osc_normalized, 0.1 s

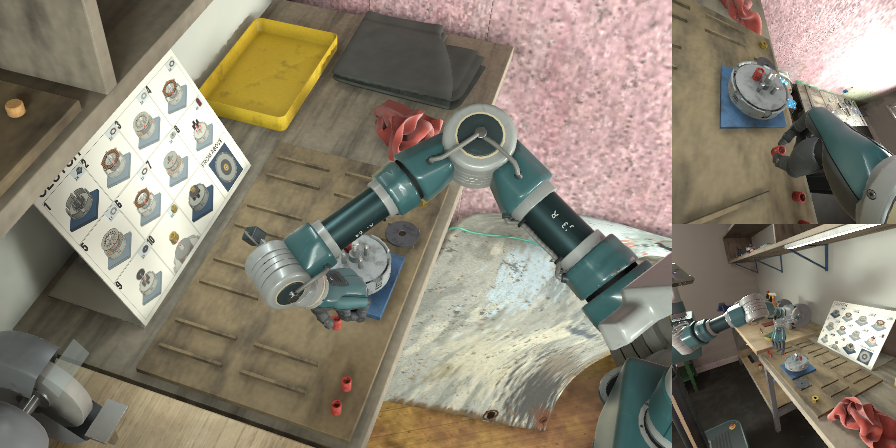R 505 -196 69, 0 -1 -100, -58 -82 1, 4, tips 15 32 125, 16 59 126, 7 44 67, -9 41 60, -21 40 54. Base. Camera 246 503 1084, 24 -64 -73, -94 -35 0

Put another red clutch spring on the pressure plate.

[0.000, -0.021, 0.026, 0.000, 0.000, 0.000, 1.00, 0.000, 0.000, 0.000, 0.000, 0.000, 0.000, 0.000, 0.000, 0.000, 0.000, 0.000, 0.000, 0.000, 0.000, 0.000, 0.000, 0.000, 0.000]
